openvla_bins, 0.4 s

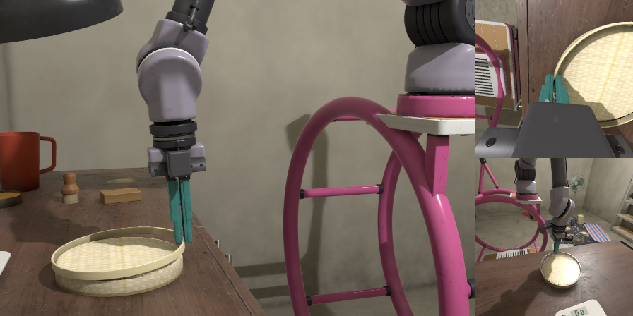R -83 118 746, 7 98 16, -96 11 -25, 2. Camera 275, 0 -99 -15

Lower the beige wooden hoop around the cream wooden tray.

128 132 128 128 128 128 0
